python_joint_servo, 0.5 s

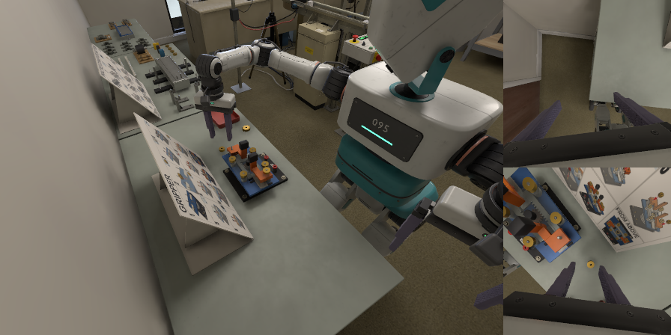R joints 110 68 -96 96 99 -102 -13, 445 -397 92, 1 0 -100, 67 -74 0, 57. L joints 136 62 -100 112 -58 110 -113, 345 293 207, 0 0 -100, 23 -97 0, 128. Torso joints 265. Base. Camera 684 266 651, -32 -60 -73, -85 52 -5
right.servo_j([1.923, 1.187, -1.669, 1.676, 1.728, -1.776, -0.234])
right.gripper.move(0.057)
left.servo_j([2.375, 1.084, -1.753, 1.951, -1.015, 1.917, -1.979])
left.gripper.move(0.128)
torso.move(0.265)
base.move(0.000, 0.000, 0.000)

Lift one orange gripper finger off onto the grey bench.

right.servo_j([1.983, 1.033, -1.606, 1.722, 1.834, -1.849, -0.702])
left.servo_j([2.375, 1.084, -1.753, 1.950, -1.015, 1.918, -1.980])
